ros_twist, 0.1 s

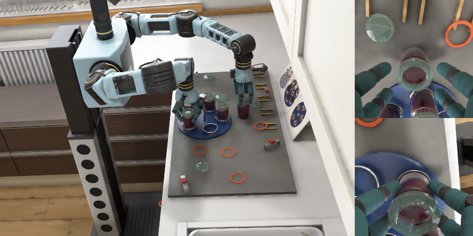R 339 -98 78, 0 0 -100, -98 21 0, 31, tips 19 -23 131, 19 24 131, -19 24 131, -19 -23 131. L 553 -23 109, 0 0 -100, 13 -99 0, 54, tips 19 35 131, 19 -35 131, -19 -35 131, -19 35 131. Base. Camera 456 -1433 1064, -10 80 -59, 99 5 -9

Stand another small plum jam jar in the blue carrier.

right_twist: {linear: {x: 0.000, y: 0.000, z: 0.000}, angular: {x: 0.00, y: 0.00, z: 0.00}}
right_gripper: {position: 0.017}
right_thumb: {thumb_x: 0.002, thumb_y: -0.026, thumb_z: 0.007}
right_index: {index_x: 0.000, index_y: 0.039, index_z: 0.019}
right_middle: {middle_x: 0.000, middle_y: 0.028, middle_z: 0.018}
right_ring: {ring_x: 0.000, ring_y: -0.040, ring_z: 0.020}
left_twist: {linear: {x: 0.002, y: 0.004, z: -0.107}, angular: {x: 0.00, y: 0.00, z: 0.00}}
left_gripper: {position: 0.054}
left_thumb: {thumb_x: 0.000, thumb_y: 0.000, thumb_z: 0.000}
left_index: {index_x: 0.000, index_y: 0.000, index_z: 0.000}
left_middle: {middle_x: 0.000, middle_y: 0.000, middle_z: 0.000}
left_ring: {ring_x: 0.000, ring_y: 0.000, ring_z: 0.000}
cmd_vel: {linear: {x: 0.000, y: 0.000}, angular: {z: 0.00}}
